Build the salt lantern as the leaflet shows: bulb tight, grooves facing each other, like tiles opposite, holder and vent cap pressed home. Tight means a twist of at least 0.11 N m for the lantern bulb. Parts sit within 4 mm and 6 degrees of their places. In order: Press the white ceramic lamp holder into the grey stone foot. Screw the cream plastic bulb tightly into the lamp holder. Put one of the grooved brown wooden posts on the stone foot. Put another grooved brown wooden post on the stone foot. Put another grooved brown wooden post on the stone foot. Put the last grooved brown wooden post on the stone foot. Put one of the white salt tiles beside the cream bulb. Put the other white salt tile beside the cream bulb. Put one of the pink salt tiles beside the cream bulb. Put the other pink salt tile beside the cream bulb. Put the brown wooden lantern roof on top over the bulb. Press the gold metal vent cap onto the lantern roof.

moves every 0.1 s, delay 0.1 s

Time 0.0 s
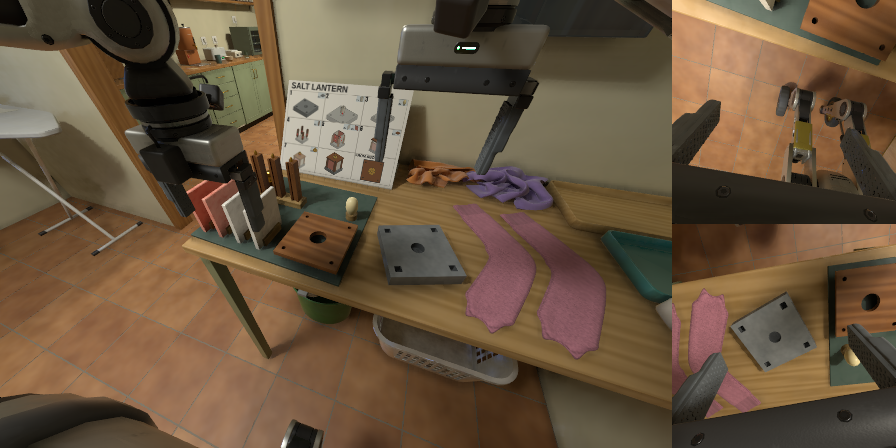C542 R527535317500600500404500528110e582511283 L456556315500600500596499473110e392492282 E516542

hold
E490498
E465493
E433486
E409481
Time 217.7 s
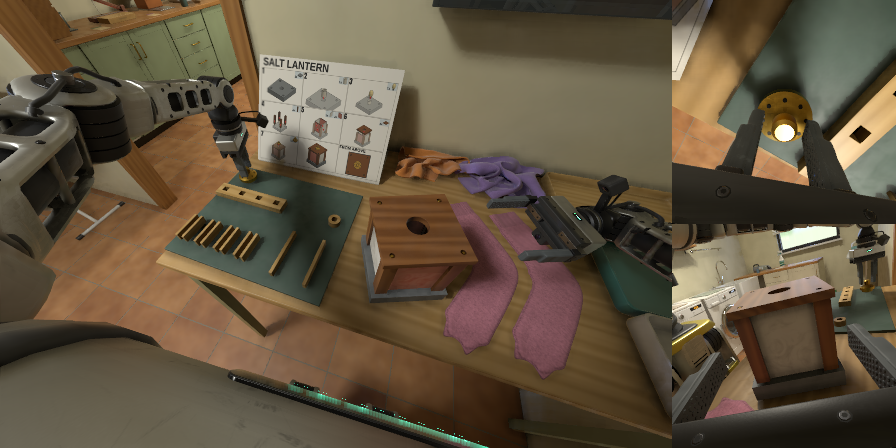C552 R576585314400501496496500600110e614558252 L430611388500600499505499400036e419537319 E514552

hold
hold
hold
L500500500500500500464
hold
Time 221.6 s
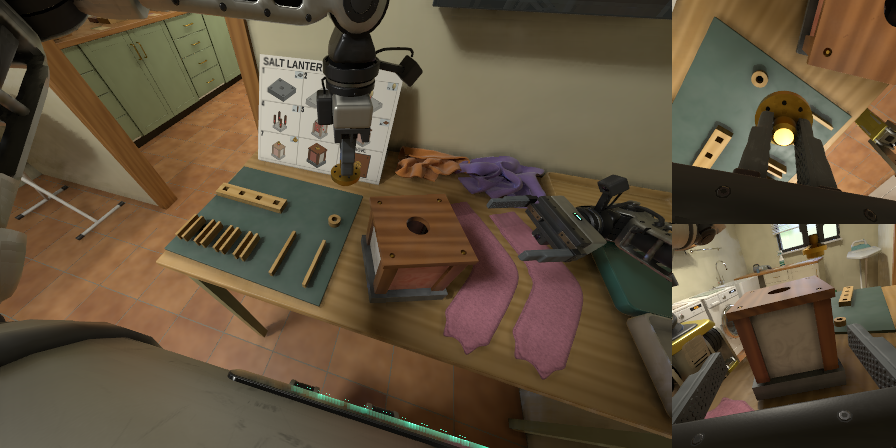C552 R576585314400501496496500600110e614557252 L504566332499600499505499400021e432503318 E514552

L530501482
L529500481
L528500480
L527501480e527495497
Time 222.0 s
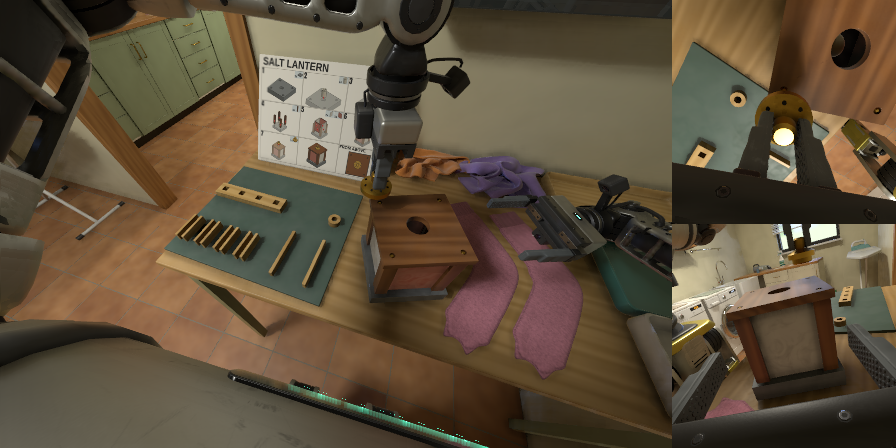C552 R576585314400501496496500600110e614557252 L518566322500600499505499400021e447502318 E514552

L528501481
L529500482
L525502484
L519503487
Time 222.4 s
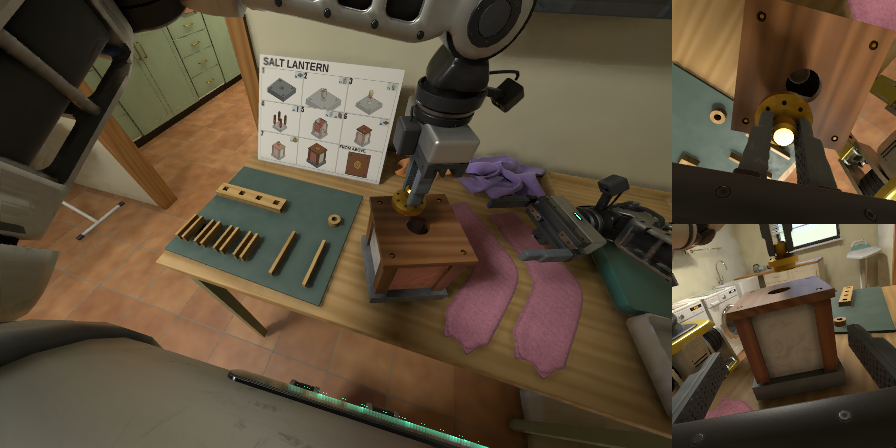C552 R576585314400501496496500600110e614558252 L529566315499600499505499400021e456501317 E514552

L512504492
L505506497
L502509500
L501509500
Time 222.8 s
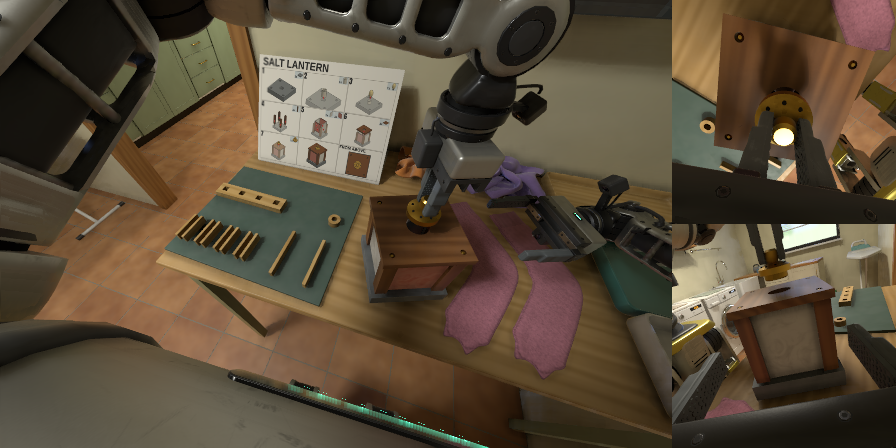C552 R576585314400501496496500600110e614558252 L534569312500600499505499400021e463503316 E514552

L500508500
L500507500
L500504500
L500502499
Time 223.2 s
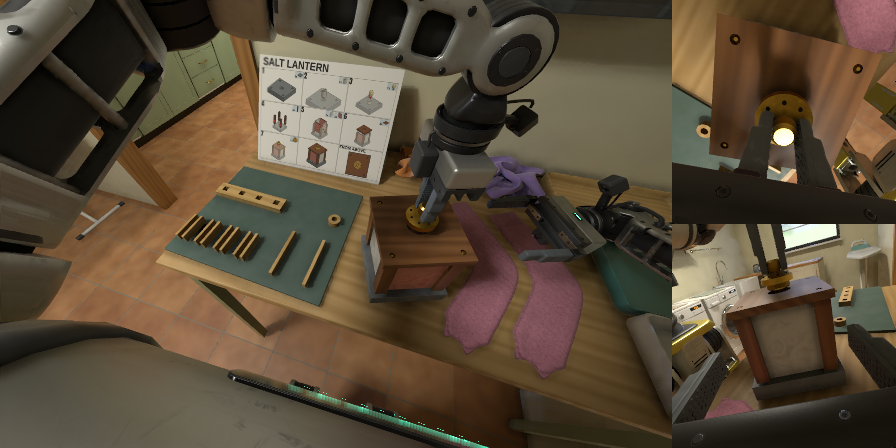C552 R576585314400501496496500600110e614558252 L534572312500600499505499400021e463505317 E514552

hold
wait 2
L499500501
hold
L500502500
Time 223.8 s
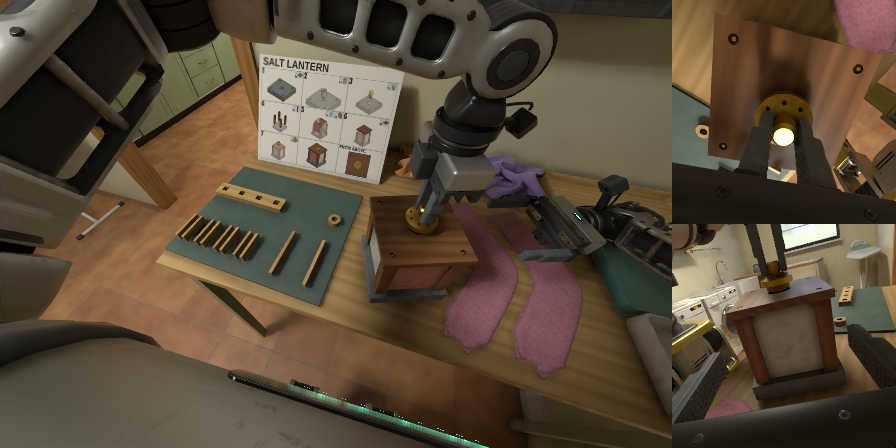C552 R576585314400501496496500600110e614558252 L534573312500600499505499400021e463505317 E514552

L501503500
L500504500
L500504500
L500504499
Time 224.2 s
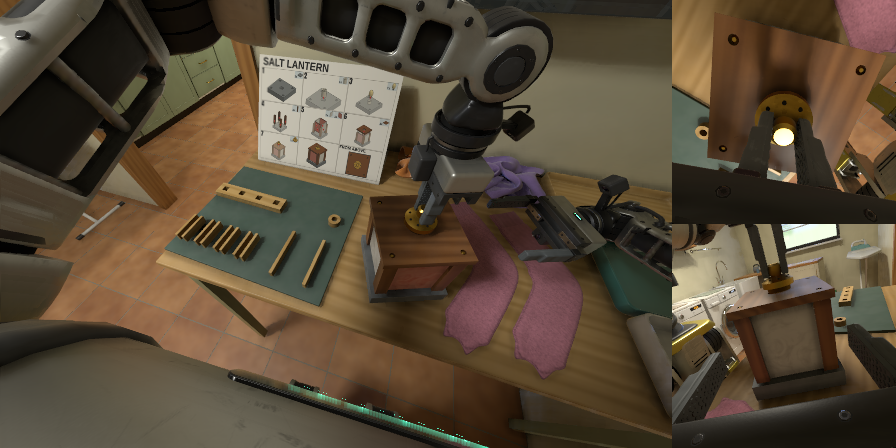C552 R576585314400501496496500600110e614558252 L534574312500600499505499400021e463506317 E514552

L500503499
L500503500e502498499
L500503500
L500503500
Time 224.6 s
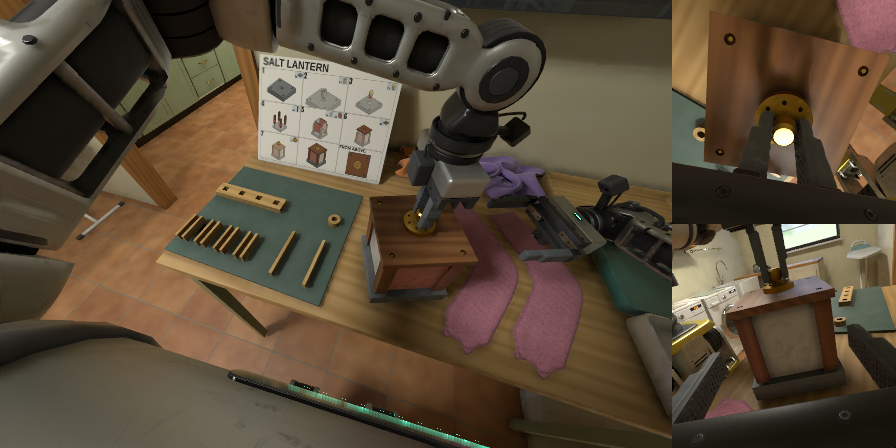C552 R576585314400501496496500600110e614558252 L534576312500600499505499400021e463506317 E514552

L499504500
L499505500
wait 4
L499506500
L499508500
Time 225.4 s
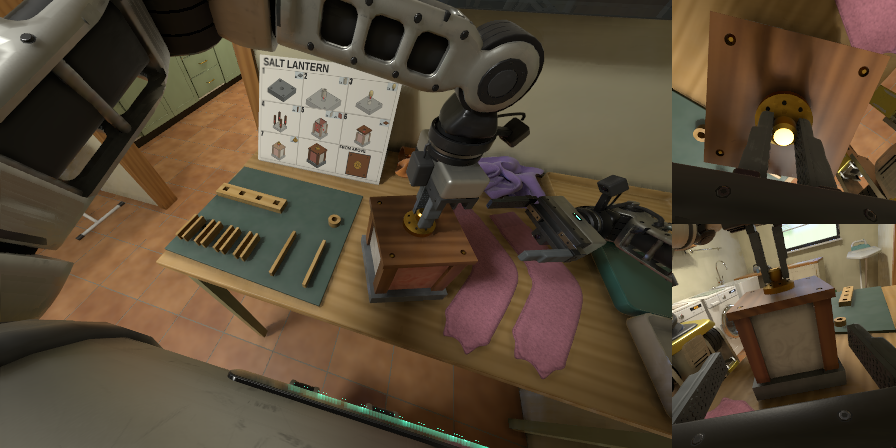C552 R576585314400501496496500600110e614558252 L534576312500600500505500400021e463506317 E514552

L499509500
L499510500
L499512500
L499513500
L499514499
hold
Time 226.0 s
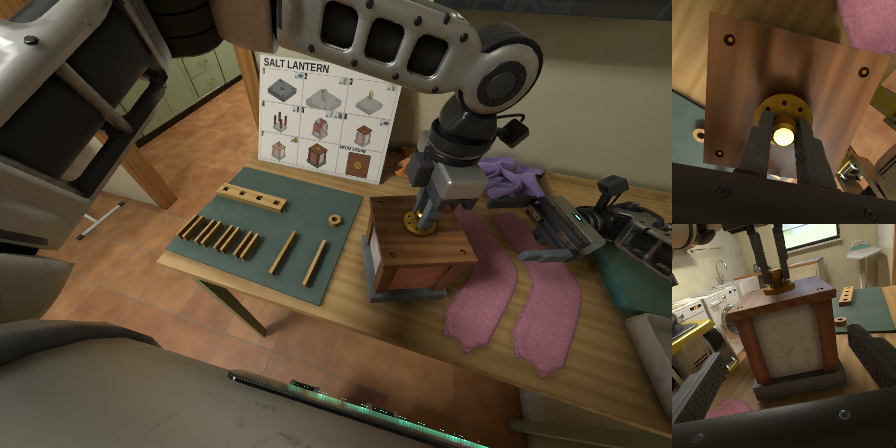C552 R576585315400501496496500600110e614558252 L534576312501600500505500400021e464506318 E514552

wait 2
L499513499
L499512499
L498510499
L499508499
L499506500
L499504500
L499501500
L500500500
L500498499
hold
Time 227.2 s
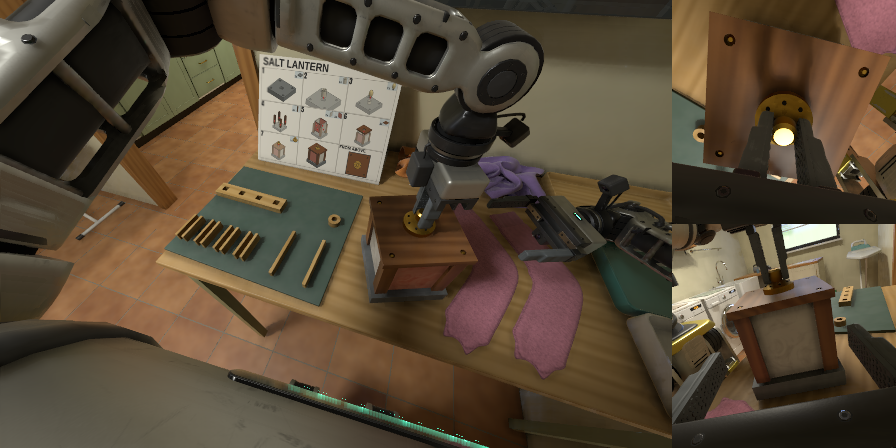C552 R576585314400501496496500600110e614558252 L534576312500600500504500400021e463506317 E514552

L500498500
hold
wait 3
L500500501
L500501501
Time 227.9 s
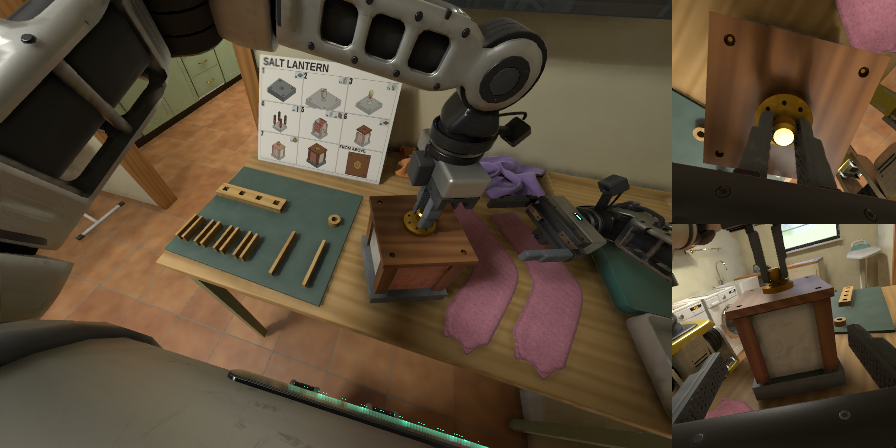C552 R576585314400501496496500600110e614558252 L534575312500600499504499400021e463506317 E514552

L500503500
L500503500
hold
L500502500
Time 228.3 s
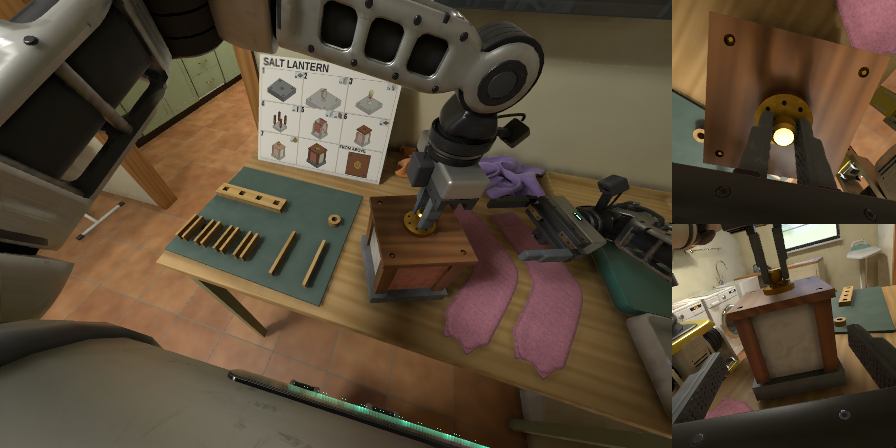C552 R576585314400501496496500600110e614558252 L534576312500600500505500400021e463506317 E514552

hold
hold
L500501500500500501539
L500500500
L500499500
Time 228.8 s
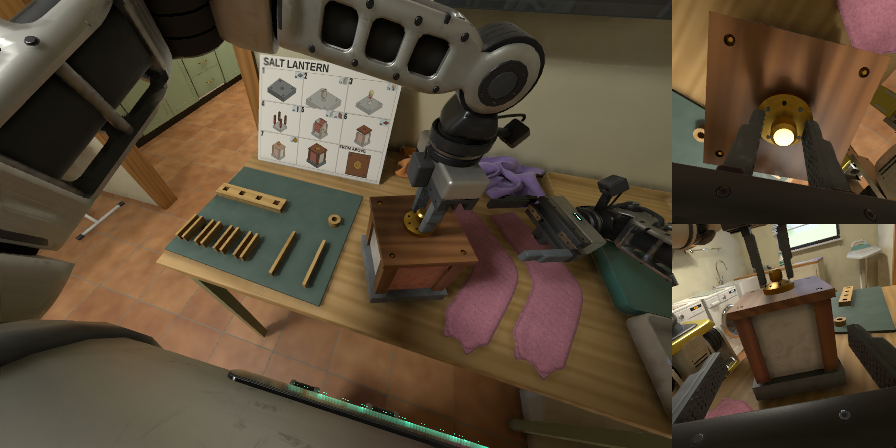C552 R576585314400501496496500600110e614558252 L534576312500600500505500400051e463506317 E514552

hold
hold
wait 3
L500498500
L500494500
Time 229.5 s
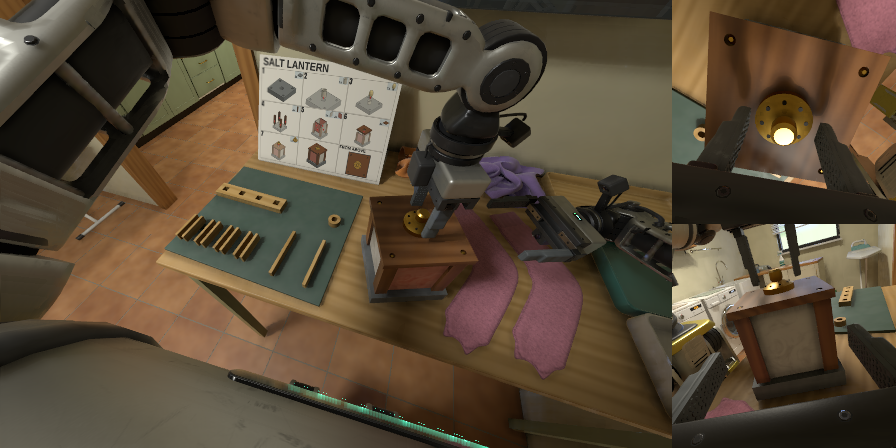C552 R576585314400501496496500600110e614558252 L534575312499600500505500400060e464506317 E514552

L500488500
L500483499
L500478499e498488496
L499476499e497486495
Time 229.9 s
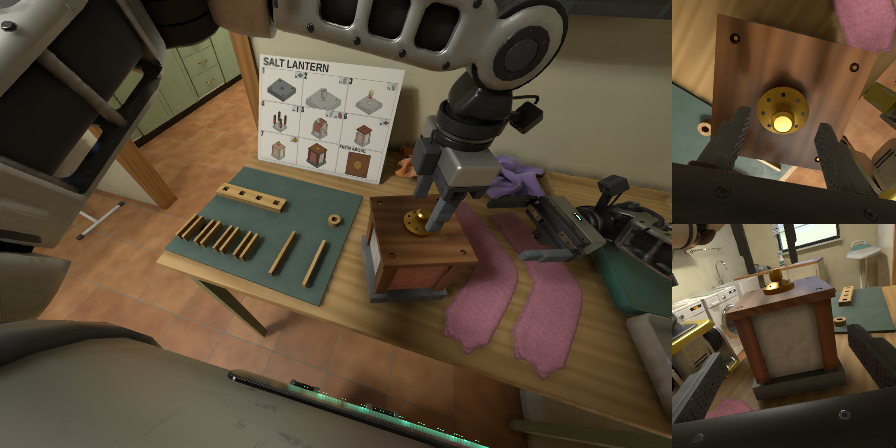C552 R576585314400501496496500600110e614558252 L534570312499600500505500400060e463504317 E514552

L494477500e492488497
L487480501e486490499
L477486503e476492501
L468492503e468495502
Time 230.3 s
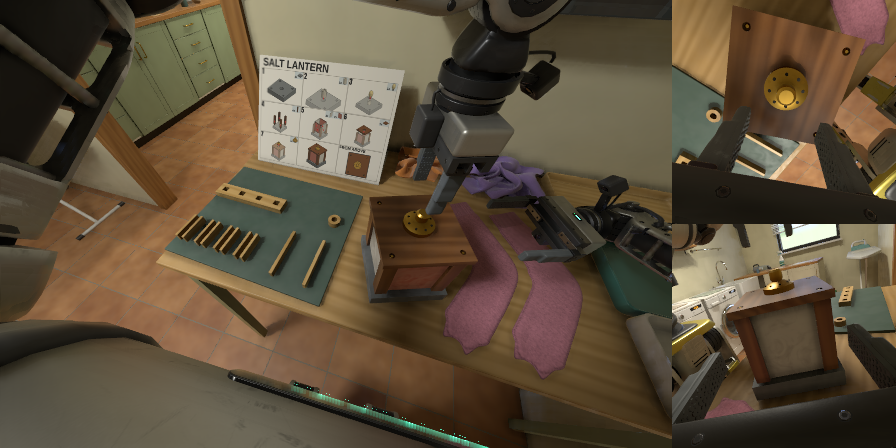C552 R576585314400501496496500600110e614558252 L530560312500600500505500400060e459499315 E514552

L462495503e462497502
L459496504e459498501
L458497505e458499499
L458497506e458501497
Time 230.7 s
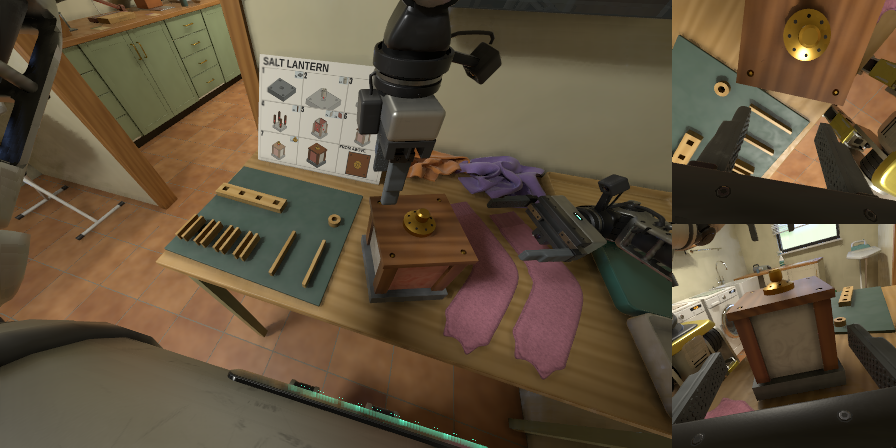C552 R576585314400501496496500600110e614558252 L513558314500600500505500400060e443497316 E514552

L458496505e459503494
L459497503e460504492
L463498502e464505491
L468498502e469505491
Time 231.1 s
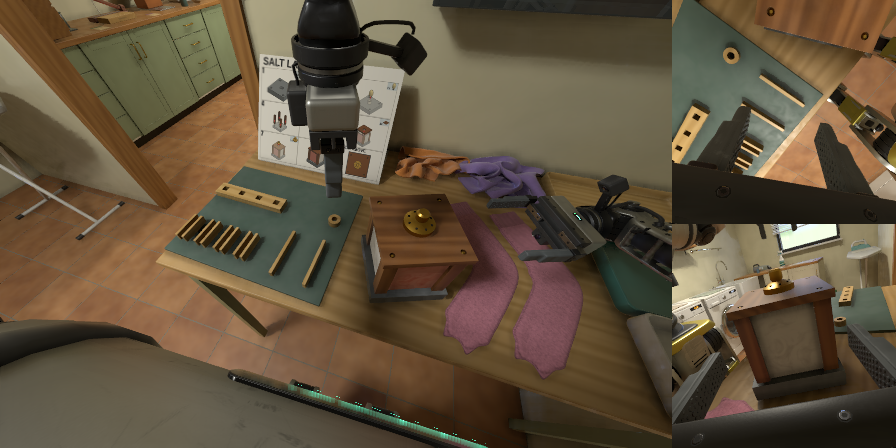C552 R576585314400501496496500600110e614558252 L492556316500600500505500400060e420498313 E514552

L477499501e479504493
L486499501e487502495
L494499501
hold
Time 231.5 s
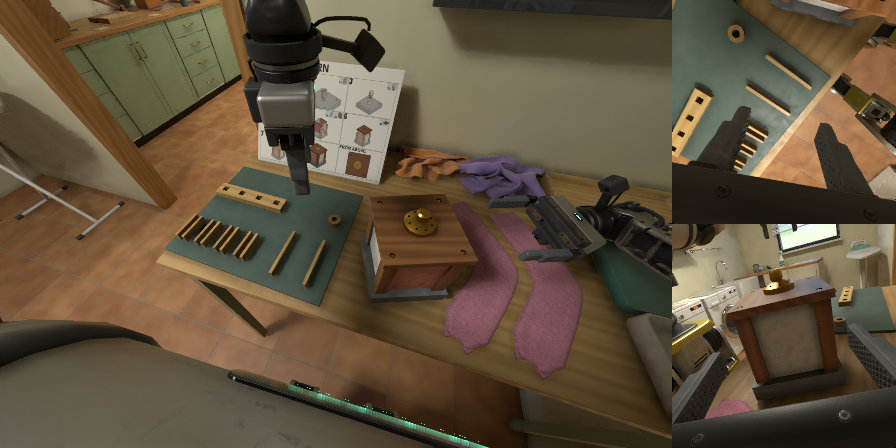C552 R576585314400501496496500600110e614558252 L485556316500600500505500400060e414500310 E514552

L500500500
hold
hold
hold
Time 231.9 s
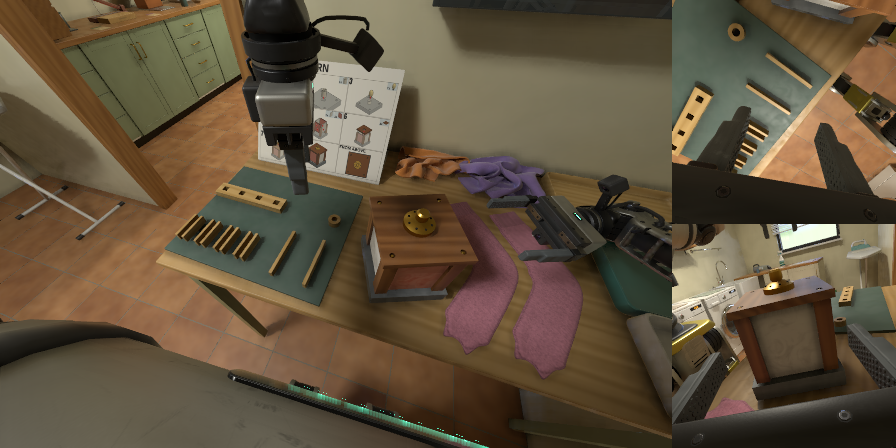C552 R576585314400501496496500600110e614558252 L485556316499600500505500400060e414500310 E514552

hold
hold
hold
hold
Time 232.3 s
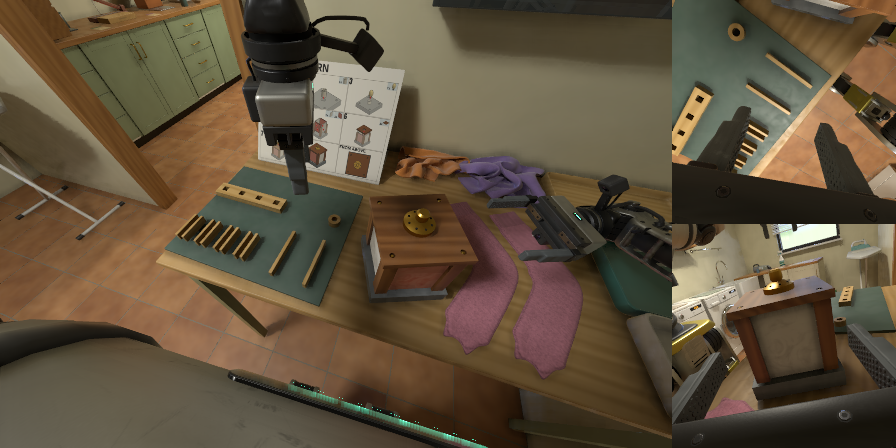C552 R576585314400501496496500600110e614558252 L485556316499600500505500400060e414500310 E514552

done
